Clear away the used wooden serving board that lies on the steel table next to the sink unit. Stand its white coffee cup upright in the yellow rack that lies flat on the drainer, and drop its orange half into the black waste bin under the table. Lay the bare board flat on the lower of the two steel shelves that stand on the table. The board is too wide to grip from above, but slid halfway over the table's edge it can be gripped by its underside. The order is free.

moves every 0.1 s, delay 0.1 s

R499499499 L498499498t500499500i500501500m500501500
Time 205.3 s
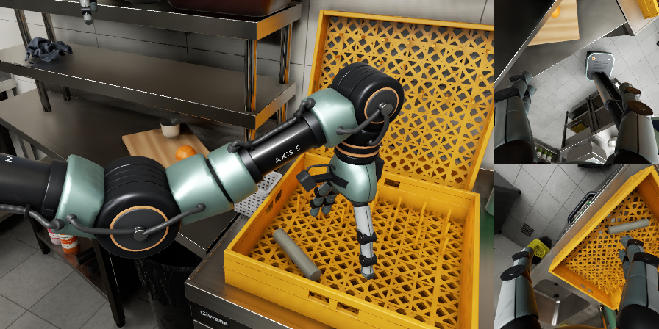C532 R539605365500600500471500596126t500425646i512574647m488574647e467573343 L411543488500600500530500404126t500575645i512426647m488426647e333498500

L499504495498498501500t500491500i500509500m500509500
L499511489495495504500t500488500i500512500m500512500
L498520480491491508500t500489500i500511500m500511500
L497528472487486512500t500492500i500504500m500504500
L497533464481483516500t500495500i500504500m500504500
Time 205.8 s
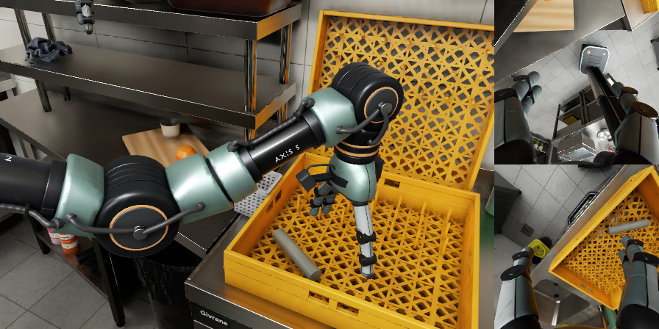C532 R539605365500600500471500596126t500425646i512574647m488574647e467573343 L411550482492599489540493408106t500562646i512439647m488439647e336497500

L497534459476482518500t500500501i500501500m500501500
L499531458471482519500t500499501i500506501m500506501
L501526460468483518500t500500499i500503500m500503500
R498499499 L501521463465483517500t500498500
L501517465464482517500t500488500i500509500m500509500
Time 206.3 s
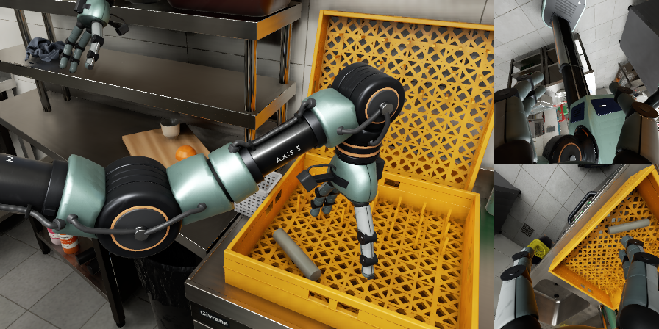C532 R539605365500600500470500596126t500425646i512574647m488574647e467573343 L410565461472577443569475432099t500559647i512443647m488443647e349505508

L502514470465482517500t500497500i500502500m500502500
L502512474465481518500t500490500i500507500m500507500
L503510479466480519500t500505499i500495499m500495499
L503509485469479520500
L503511491470479522500t500507499
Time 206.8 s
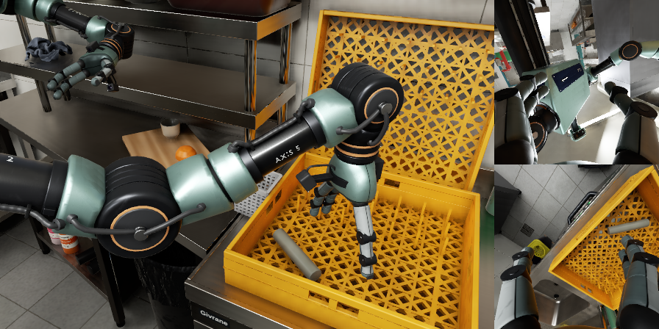C532 R539605365500600500470500596126t500425646i512574647m488574647e467573343 L414573444489507401597477488089t500553646i512447647m488447647e348536514

L504514496471478523500
L503518502472476524500i500499500m500499500
L500522508473476524500
L498527514473476525500
L496527518475476523500
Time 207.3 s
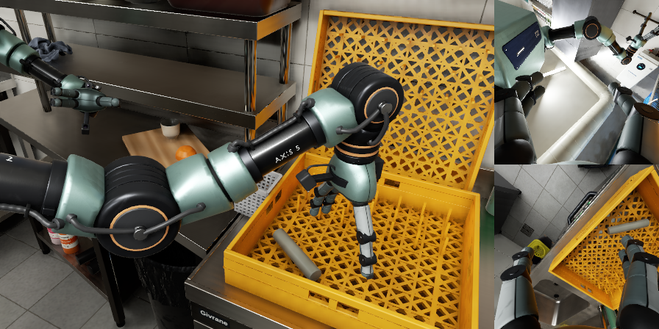C532 R539605365500600500470500596126t500425646i512574647m488574647e467573343 L417582446540461417591528530098t500558645i512443646m488443646e331558505

L498525525475475521500
L502520534475474516500
L506513541474475510500
L510507548473475505500
L509506552472474500500
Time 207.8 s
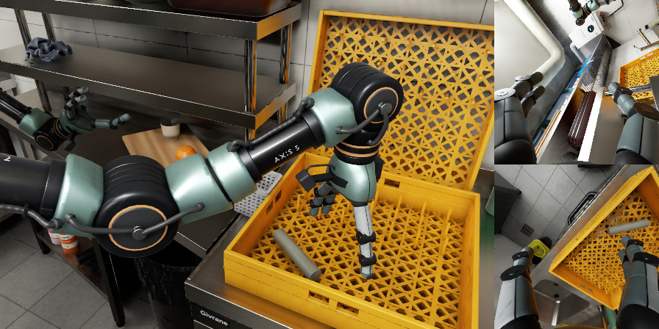C532 R539605365500600500471500596126t500425646i512574647m488574647e467573343 L419593466581450470558571540098t500558645i512443646m488443646e312569488

L504509553470475498500
L498515551467476496500
L493521548466476494500
L489529543465477492500
L486536536463478490500
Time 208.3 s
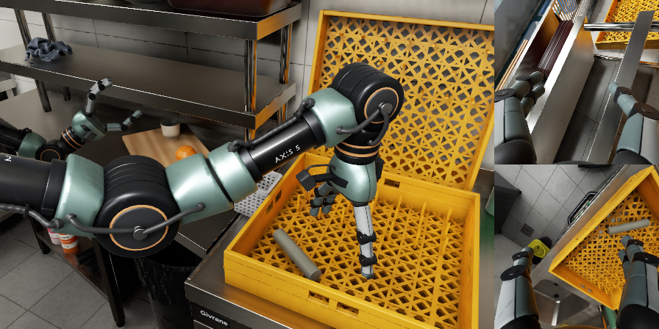C532 R539605365500600500470500596126t500425646i512574647m488574647e467573343 L419602497576448540550585516098t500558645i512443646m488443646e309586466

L486541531463480489500
L489542527465483487500
L493542528466485486500
L498540532467488486500
L502540537467489486500
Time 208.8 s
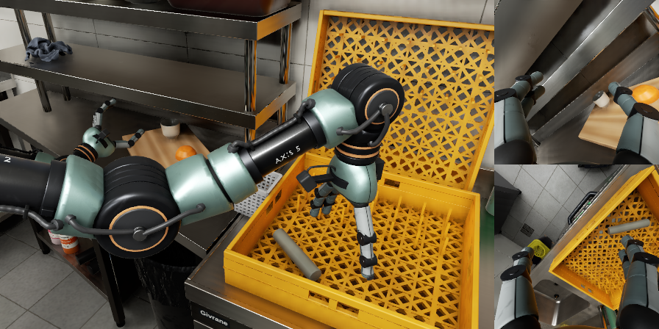C532 R539605365500600500470500596126t500425646i512574647m488574647e467573343 L413624513548475584567572483098t500558645i512443646m488443646e317600447

L507538541468490485500
L511537542468491484500
L514535538468491483500
L517532535468490483500
L519526532471491486500
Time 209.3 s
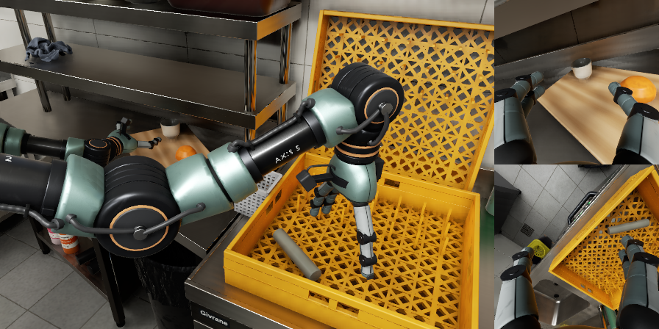C532 R539605365500600500470500596126t500425646i512574647m488574647e467573343 L418648537530523593590526465098t500558645i512443646m488443646e329603461

L519518531477494489500
L517510532484495491500
L512504528491497495500
L508501523
L504499514499500500500
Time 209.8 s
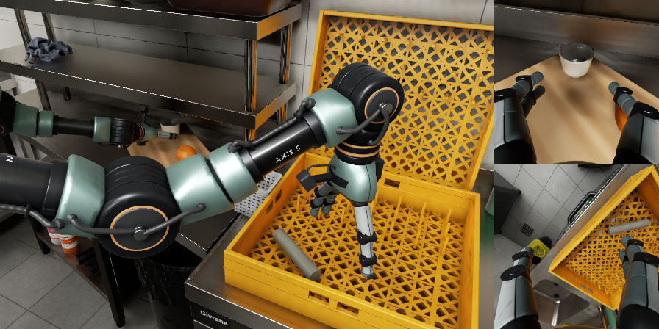C532 R539605365500600500470500596126t500425646i512574647m488574647e467573343 L428656554527546584595500469098t500558645i512443646m488443646e342601476

hold
hold
hold
hold
L499499499
hold
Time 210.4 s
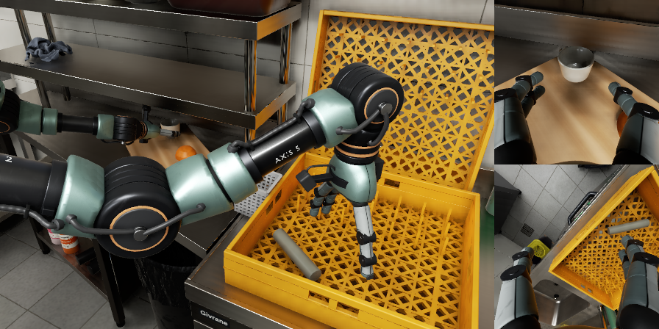C532 R539605365500600500470500596126t500425646i512574647m488574647e467573343 L429656557527547584595500469098t500558645i512443646m488443646e344601478

L498498498
hold
hold
hold
L501500504
L502501509
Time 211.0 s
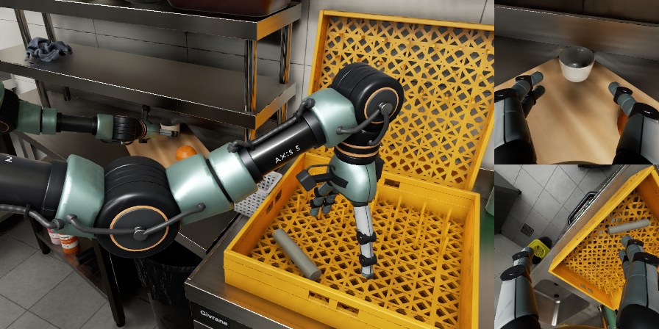C532 R539605365500600500470500596126t500425646i512574647m488574647e467573343 L428656557527547584595500469098t500558645i512443646m488443646e343601478

L504501514
L505502519
L506503521
L506503520
L505502517
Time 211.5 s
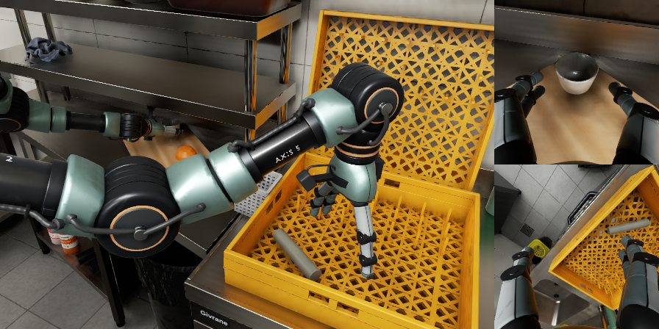C532 R539605365500600500470500596126t500425646i512574647m488574647e467573343 L431658566527547584595500469098t500558645i512443646m488443646e350601480

L503501513t500495500i500505500m500505500
L502500509t500487500i500513500m500513500
L501499504i500513500m500513500
L499499501i500513500m500513500
Lt500496500i500512500m500512500
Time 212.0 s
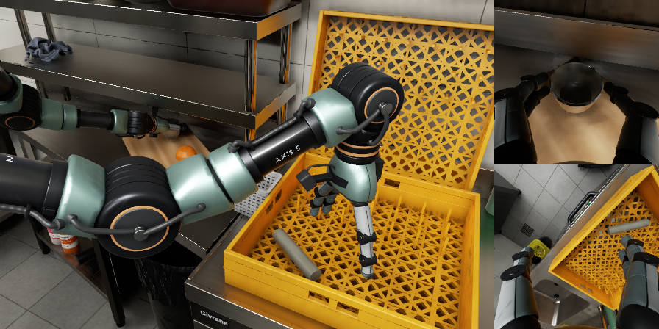C532 R539605365500600500470500596126t500425646i512574647m488574647e467573343 L433659573527547584595500469078t500548645i512453646m488453646e356601482

Lt500497500i500511500m500511500
Lt500494500i500505500m500505500
Lt500492500i500504500m500499500
L500498498t500497500m500503500
L499497497t500489499i500510499m500512499
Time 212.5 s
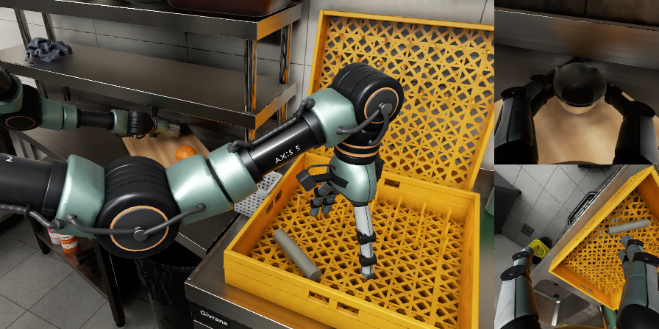C532 R539605365500600500471500596126t500425646i512574647m488574647e467573343 L433660573527547584595500469061t500542646i512465646m488463647e356601482

L498495495t500481496i500517496m500520496
L496493490t500478496i500518496m500520496
L495491485t500476495i500520496m500521495
L494491482
L493492480t500480496i500512498
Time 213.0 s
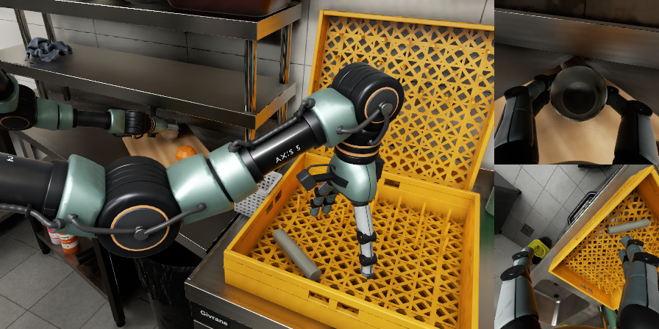C532 R539605366500600500470500596126t500425646i512574647m488574647e467573343 L432658570527547584595500469051t500537645i512470646m488467646e352600482

L494494483t500486498i500507499m500514498
L496496488t500490499i500504500m500511499
L498497493t500493499i500502500m500509499
Lt500495499i500501500m500508499
Lt500496500i500501500m500507499
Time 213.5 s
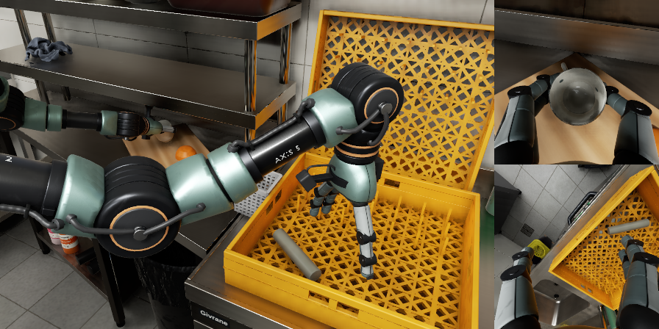C532 R539605365500600500470500596126t500425646i512574647m488574647e467573343 L430656562527547584595500469050t500537645i512473647m488467647e346600480

Lt500496500i500500499m500506499
hold
Lt500494499m500509498
Lt500492499i500502500m500510498
L499497499t500491499i500503500m500511498
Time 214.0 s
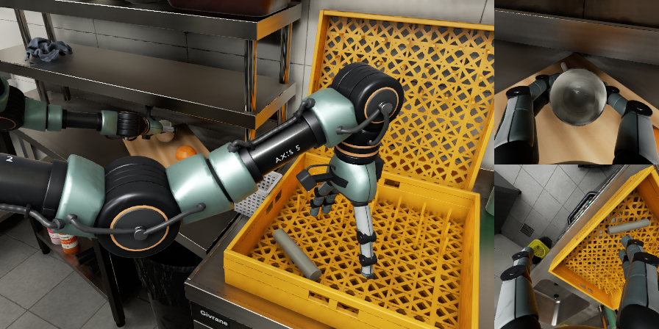C532 R539605365500600500470500596126t500425646i512574647m488574647e467573343 L430656562527547584595500469052t500539646i512472646m488467647e346600480

Li500504500
Li500503500m500509499
Lt500492499i500502500
Li500501500m500508499
R500496499501500499500 L498497498502501500500t500494499
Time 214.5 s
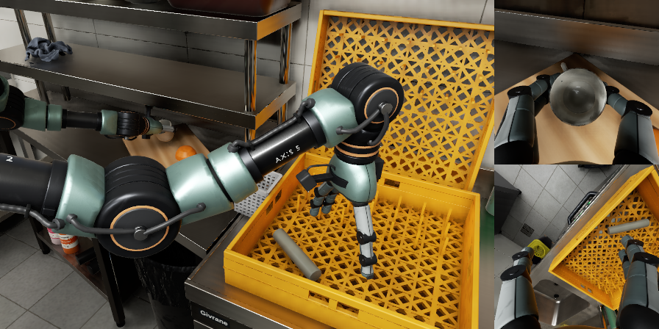C532 R539605365500600500470500596126t500425646i512574647m488574647e467573343 L430655562527547584595500469051t500539646i512473647m488467647e346600480

R503492500501500496500 L496496496504504501500m500508499
R507485501502500493500 L494495494507508503500i500500499m500507499
R510479502503500490500 L493494492511512504500t500495500
R511474502504500488500 L493494488513515505500
R512471503505500487500 L492494483514518506500t500494499i500502500m500510498
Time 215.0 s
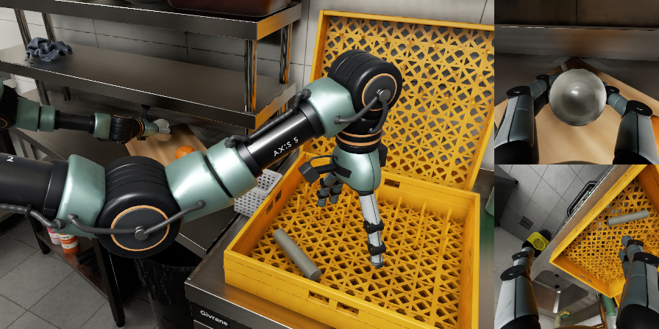C532 R543599367509600503471500596126t500425646i512574647m488574647e467573343 L428654560535539585591508459052t500539646i512472646m488467647e341599480

R512469502504500487500 L493493479513520507500t500492499i500503500m500511498
R511470502504500487500 L495493477512521507500t500491499
R508475502504500489500 L498492474510522506500t500492499i500502500m500510498
R505482500503500492500 L500492471508522506500i500501500m500509499
R503489499501500495500 L505492468505523506500t500493499m500508499
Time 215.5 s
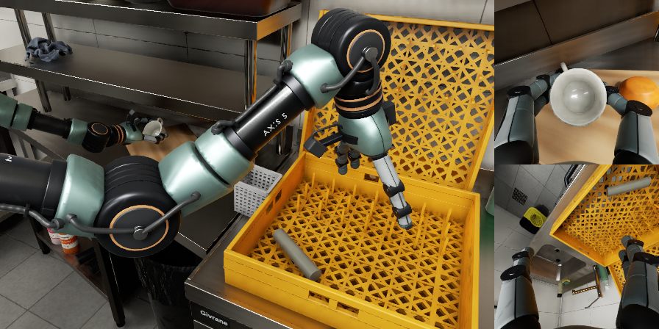C532 R549584369532594510471500596126t500425646i512574647m488574647e467573343 L426651549562527574568530433051t500539646i512473646m488467647e327592480

R501495498 L510491465502524505500
L514491463498524505500t500494499i500501500
L518492462495523506500i500499500
L521493461493523507500m500508498
L523493461491522508500
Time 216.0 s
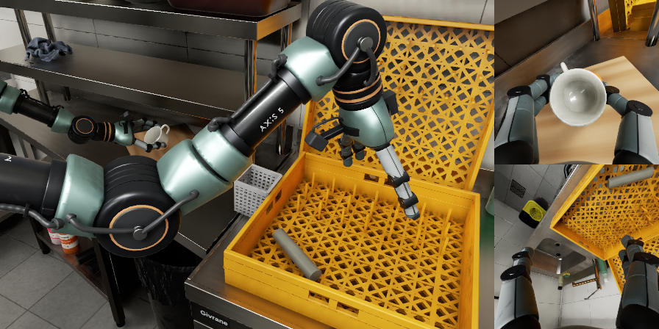C532 R551581369536593511471500596126t500425646i512574647m488574647e467573343 L433647529585534541529536411052t500539645i512473646m488467647e322580488

L524493460489521509500i500503499
L525493460489520510500m500509498
L523492462491520511500t500493499i500504499m500510498
L523490462492521511500
L525487462494521510500i500502500
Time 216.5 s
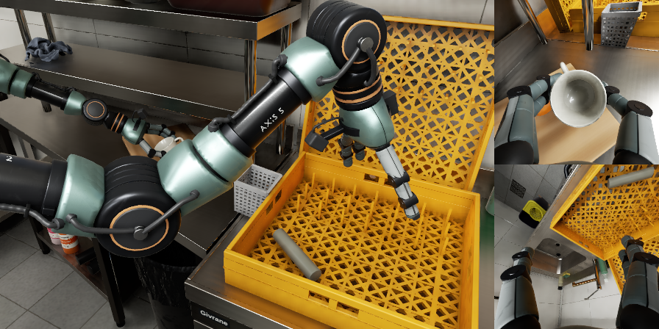C532 R551581369536593511471500596126t500425646i512574647m488574647e467573343 L446645508585553500487520403051t500539645i512474646m488467647e327575495

L527484461496521509500
L529483462499520508500
L533482464501518506500i500501500m500508499
L537481468503514504500
R499499499 L541479470504511503500t500494499
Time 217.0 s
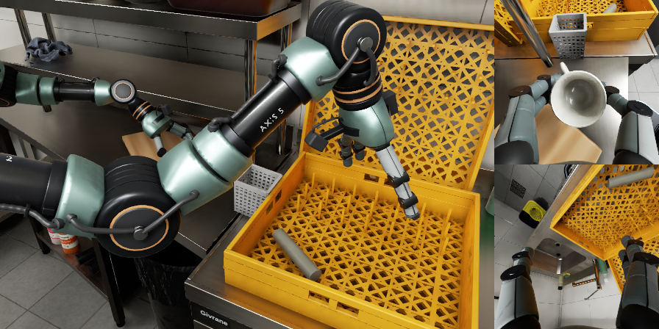C532 R551581369536593511471501596126t500425646i512574647m488574647e467573343 L461638487569565468450510414051t500539645i512474646m488467647e343591490

L542480473504507503500
L544480475503504502500i500501500
L546479475502502502500i500500501m500508499
L546480474501500503500i500499500
L545481474500499503500t500495500i500501500
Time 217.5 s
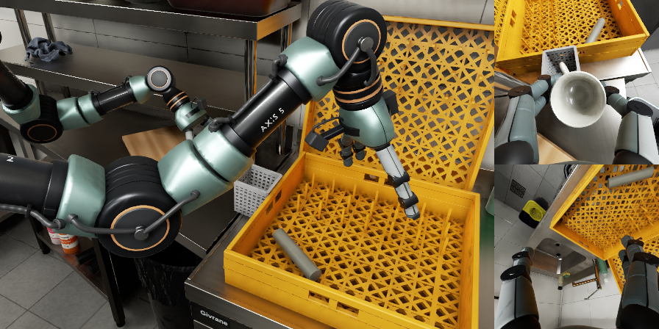C532 R551581369536593511471500596126t500425646i512574647m488574647e467573343 L486628473561570463439512422051t500539645i512474646m488467647e375606473

L545481475499498502500m500508499
L544482475500497502500t500496500
L544482475500496503500
L544482474500495503500i500499500m500507499
L545482473501495503500
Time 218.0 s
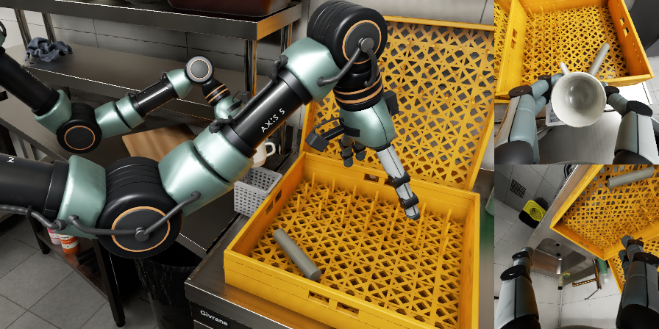C532 R551581369536593511471500596126t500425646i512574647m488574647e467573343 L511619459559573465442508419051t500539646i512475646m488467647e405602456

L543483472501494502500
L543481471501493502500
L540480470502493502500
L539478469502493500500t500495500i500501500m500508499
L536479469502493499500
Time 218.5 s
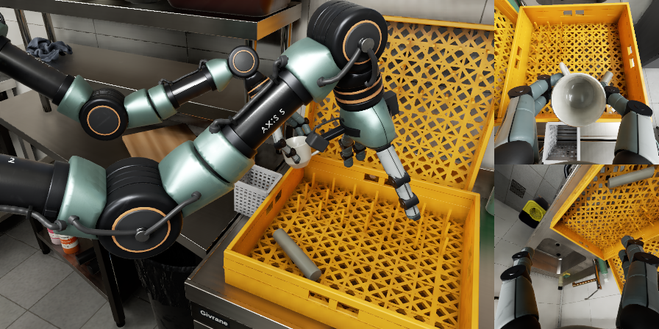C532 R551581369536593511471500596126t500425646i512574647m488574647e467573343 L536610443558577473451506413052t500539646i512474646m488467647e426586442

L531480470503493499500t500494499
L524483475503494498500
L516486481502495498500
L507491489501497498500t500496500i500499500m500507499
L501495497t500497500
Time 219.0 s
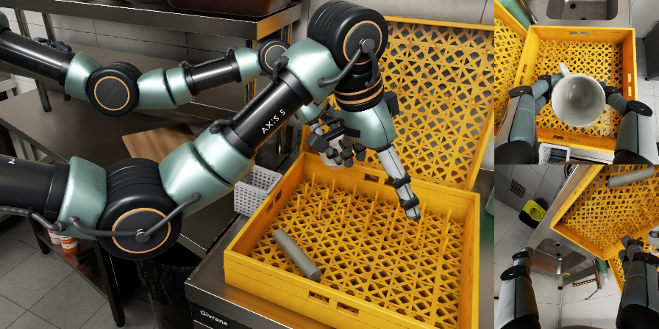C532 R551582369536593511471500596126t500425646i512574647m488574647e467573343 L553601428561577483461511409051t500539646i512475646m488467647e437568433

Lm500506499
L498499501
Lt500495499m500508498
Lt500494499i500501499
hold
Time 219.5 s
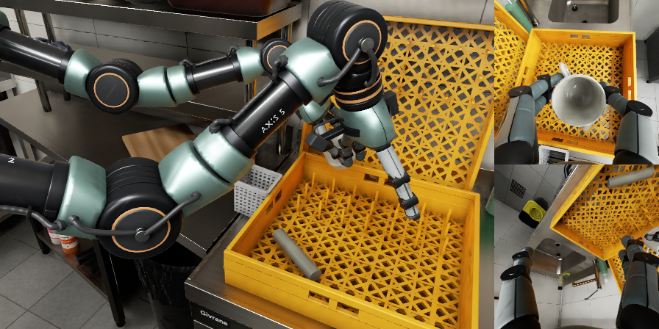C532 R551581369536593511471500596126t500425646i512574647m488574647e467573343 L554600428563576484462512408052t500539646i512474646m488467647e438568432

L497498500i500501500
R497497500 L496498501t500493499i500501500m500509498
L496498502
R497498500 Lm500508499
Lt500494500
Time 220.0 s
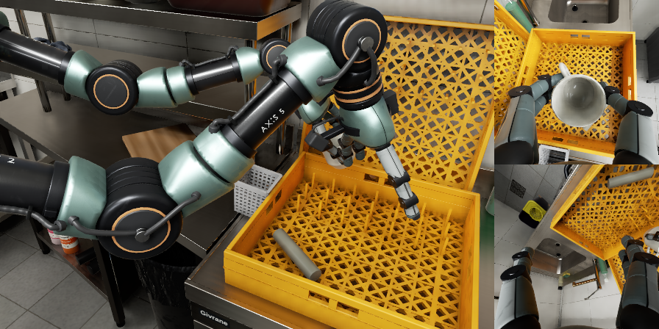C532 R550581369536593511471500596126t500425646i512574647m488574647e467573343 L553600428563576484462512408050t500539645i512475646m488467647e437568432

hold
Lt500495500i500499501m500508499
R498502500 L497501500i500499500
R498506500e501505500 L497505500t500496499e502503502
R498511500e502511500 L497511500m500507499e502509502
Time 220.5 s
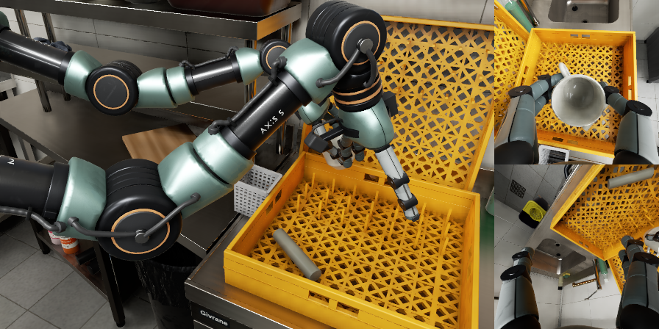C532 R550582369536593511471500596126t500425646i512574647m488574647e467574343 L553601428563576484462512408051t500539646i512474646m488467647e437568432

R498516500e502515500 L498516500e502514502
R499520500e501519500 L498520500t500495499m500508498e502516502
R499524500e500521499 L498523500t500494499i500501500m500509498e501517502
R498522500e500519500 L498521500e502516502
R498518500e501518500 L497518500t500493500e502515502
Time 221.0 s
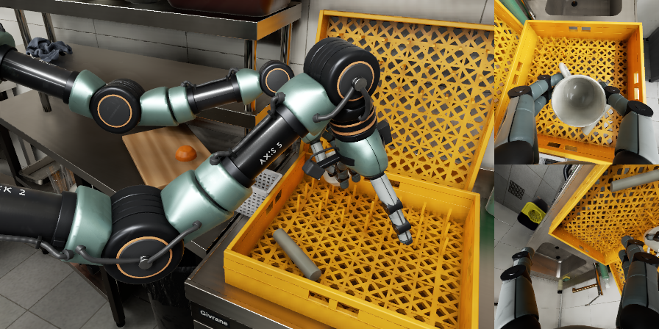C532 R550594369536593511471500596126t500425646i512574647m488574647e466583343 L553612428563576484462512408051t500539645i512475646m488467647e437578432

R498517501e501517500 L497517500e502515502
R498517501e501517500 L497517500e502516502
R498518500e501518500 L498517500e502515502
R498518500e501518500 L498517500e502516502
R498519500e501518500 L498518500t500495499m500508499e502517502
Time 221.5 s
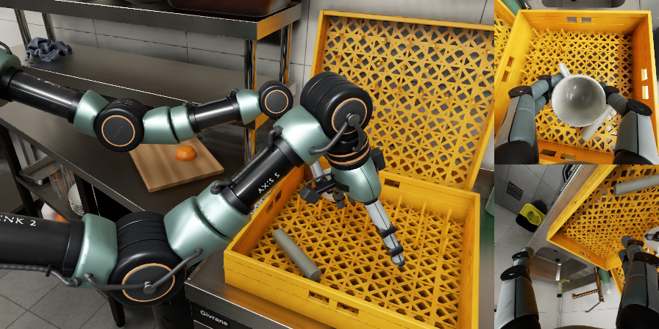C532 R550604369536593511471500596126t500425646i512574647m488574647e466594343 L553623428563576484462512408050t500539646i512475646m488467647e437589432

R499519500e501518500 L498519500i500499500e502517502
R498520500e501519500 L497520500m500507499e502517502
R498518500e501518500 L497517500e502516502
R498519500e501518500 L497518500e502516502
R499517500e502517500 L498516500m500508498e502515502
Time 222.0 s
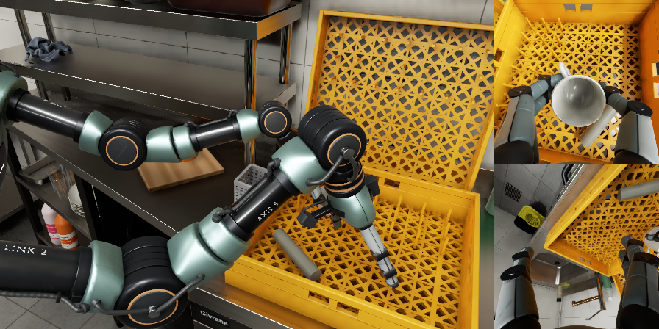C532 R550615369536593511471500596126t500425646i512574647m488574647e466606343 L553634428563576484462512408051t500539645i512474646m488467647e437600432

R499518500e502517500 L498518500e502516502
R498519500e501519500 L498519500i500501500m500509498e502517502
R498519500e501519500 L498519500t500494500e502517502
R498520500e501519500 L498519500e502517502
R498518500e501518500 L497518500e502517502
